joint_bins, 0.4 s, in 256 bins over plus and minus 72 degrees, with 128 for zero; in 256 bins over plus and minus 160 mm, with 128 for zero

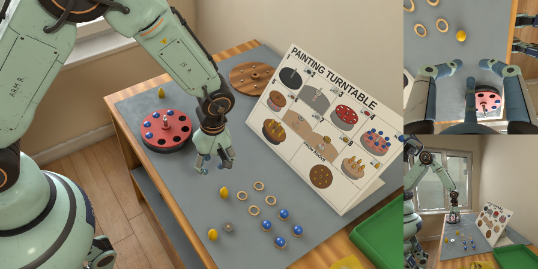R joints 12 31 115 2 30 -154, 433 -91 122, -1 1 -100, -77 64 1, 34, tips 0 -25 147, 22 13 147, -21 13 146. Torso joints 321. Base. Camera 152 -520 844, 33 56 -76, 86 -52 -1

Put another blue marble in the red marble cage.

144 140 109 129 135 124 61 128 128 128 128 128 128 128 128 128 128 128 128 128
